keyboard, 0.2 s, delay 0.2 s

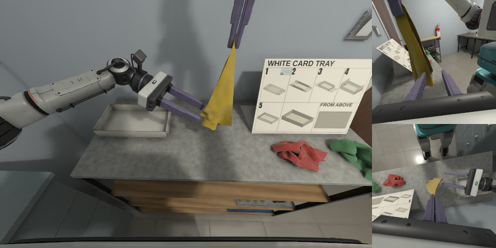R 110 92 331, 0 100 0, -94 0 34, 2. L 36 270 289, 89 34 -30, -32 0 -95, 50. Base. Head 0 49. Camera 1356, 0 75 66, 100 0 0

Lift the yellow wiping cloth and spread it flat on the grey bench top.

R> x1 L> d5 f1 s2 x6
